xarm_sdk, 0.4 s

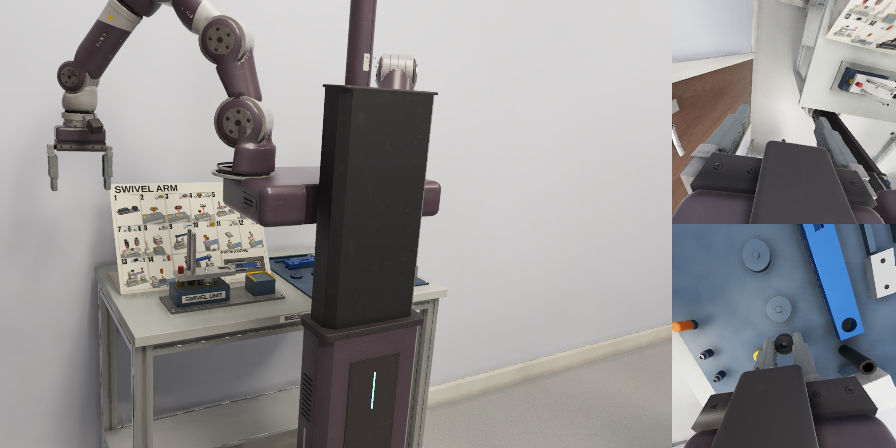R 368 -324 44, 6 29 -96, 98 -22 0, 26. L 268 473 313, 0 1 -100, 0 -100 -1, 94. Base. Camera -1060 650 551, 83 -52 -23, -51 -85 7
right.set_servo_cartesian([367.7, -323.8, 43.6, -180.0, -17.1, 77.2])
right.set_gripper_position(235)
left.set_servo_cartesian([268.4, 472.7, 312.9, -179.5, 0.2, 0.0])
left.set_gripper_position(850)
base.move(0.0, 0.0, 0.0)

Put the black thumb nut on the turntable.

right.set_servo_cartesian([355.8, -231.6, 75.9, -179.8, -17.3, 89.6])
right.set_gripper_position(181)
left.set_servo_cartesian([268.2, 474.1, 312.4, -179.7, 0.1, 0.0])
base.move(0.1, 0.1, 0.0)
